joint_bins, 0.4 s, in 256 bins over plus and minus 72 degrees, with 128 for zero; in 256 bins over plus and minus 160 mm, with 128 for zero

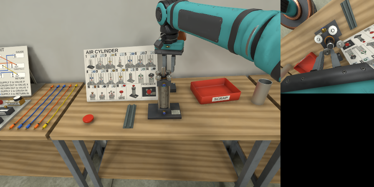R joints -11 -4 92 0 92 44, 601 107 227, 0 0 -100, 53 85 0, 22. Base. Camera -18 317 539, 83 -10 -56, -17 -98 -9

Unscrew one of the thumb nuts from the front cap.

128 128 128 128 129 146 74 128 128 128
